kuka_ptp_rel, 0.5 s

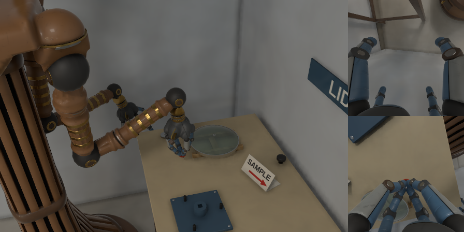R joints 81 -18 -79 123 -19 -115 -100, 496 -175 895, 5 0 -100, 3 100 0, 1, tips 0 -9 179, 10 0 179, 0 11 179, -11 0 178. L joints 9 -13 10 104 14 -74 6, 503 347 701, 33 -10 -94, -85 -45 -25, 195, tips 0 110 179, 110 0 179, 0 -110 179, -110 0 179. Torso joints 470. Base. Camera -99 -1219 1911, 39 72 -57, 86 -50 -5

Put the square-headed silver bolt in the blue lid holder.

R: PTP_REL {A1 0.41, A2 -0.11, A3 -0.16, A4 0.52, A5 -0.41, A6 0.17, A7 -0.87}
R: GRIP(0.0)
R: SET_index({index_x 1.5, index_y 1.1, index_z 1.2})
R: SET_middle({middle_x -1.0, middle_y 0.1, middle_z -0.3})
R: SET_ring({ring_x -0.2, ring_y 0.4, ring_z 0.6})
